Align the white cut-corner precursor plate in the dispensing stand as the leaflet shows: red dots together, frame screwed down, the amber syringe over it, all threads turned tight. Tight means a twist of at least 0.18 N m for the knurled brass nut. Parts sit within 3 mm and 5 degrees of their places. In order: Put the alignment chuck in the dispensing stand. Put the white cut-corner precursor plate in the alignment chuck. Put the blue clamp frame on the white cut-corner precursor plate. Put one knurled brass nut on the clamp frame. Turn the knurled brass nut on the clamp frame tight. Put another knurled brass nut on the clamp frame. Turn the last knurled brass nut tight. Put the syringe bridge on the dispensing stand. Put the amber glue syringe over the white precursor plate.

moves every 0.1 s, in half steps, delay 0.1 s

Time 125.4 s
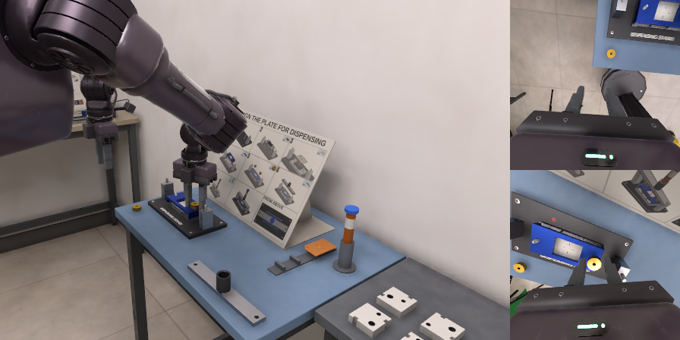C521 R464629503500600500594500465033e484549433 L399606517500600500563500422040e338495507

R500498496500386500500
R500498496500386500500
R500498496500386500500
R500498498500386500500
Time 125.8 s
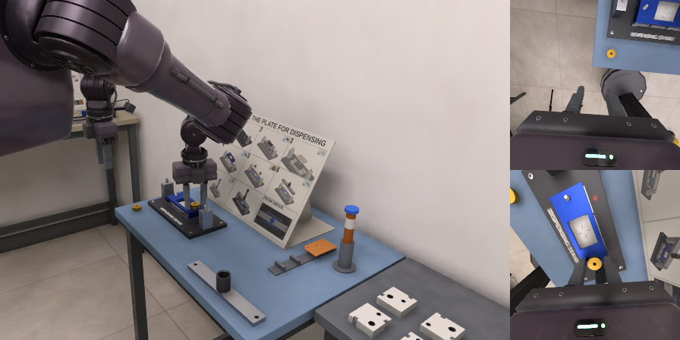C521 R464629503500600500588500548033e486545434 L399606517500600500563500422040e338495506

R500498498502386500500
R500496498502386500500
R500498496500386498500e502472514
R500498496500386498500
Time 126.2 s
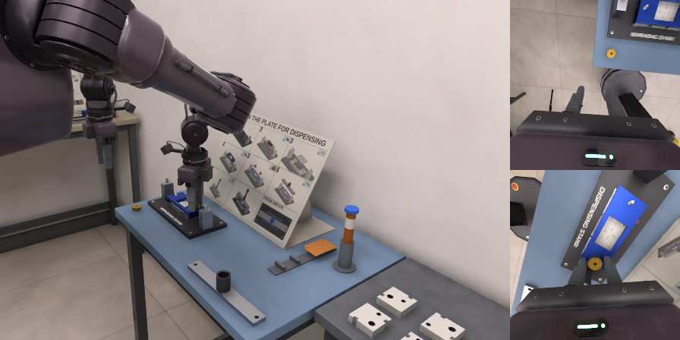C521 R464629503500600500520500598033e488541436 L399606517500600500563500422040e338495506

R500498498500386500500
R500498498500386500500
R500498496500386500500
R500498496500386500500
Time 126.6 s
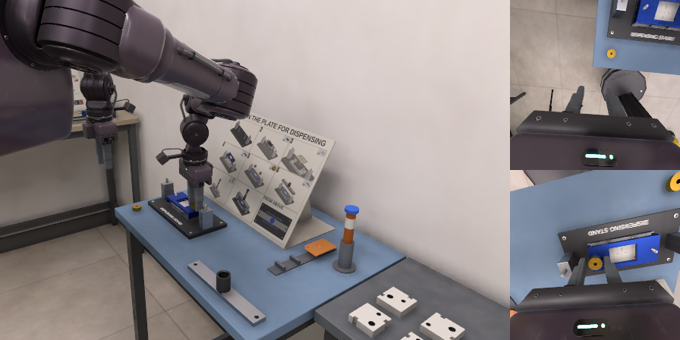C521 R464629503500600500437500578033e489535438 L399606518500600500563500422040e338495507

R500496498502388500500
R498496498502386500500
R500498496500386500500
R498498498500386500500
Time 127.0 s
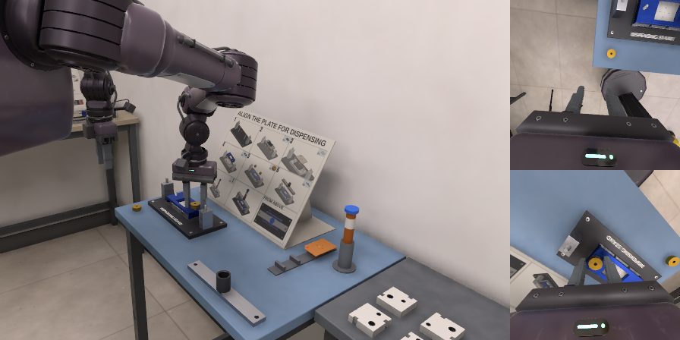C521 R464629503500600500400500502033e490530440 L399606517500600500563500422040e338495507

R498498498500386500500
R500498496500386500500
R502498496502386500500
R500498496502386500500
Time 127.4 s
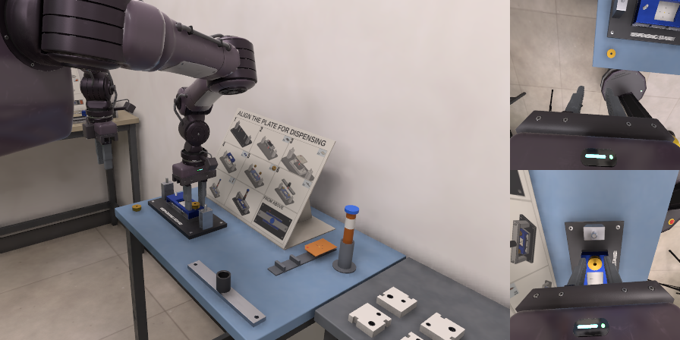C521 R464629503500600500434500425033e489524443 L399606518500600500563500422040e338495507

R500498496500396498467
R500498498500436498500
R500498498500478500500
hold
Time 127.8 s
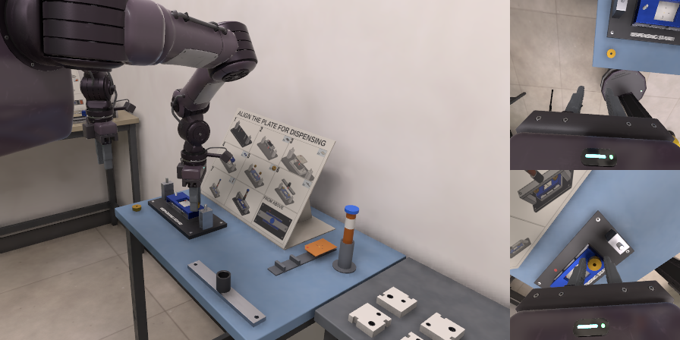C521 R464629503500600500499500400033e488518445 L399606517500600500563500422040e338495507

R500498496
hold
hold
hold
R500498496500548500500
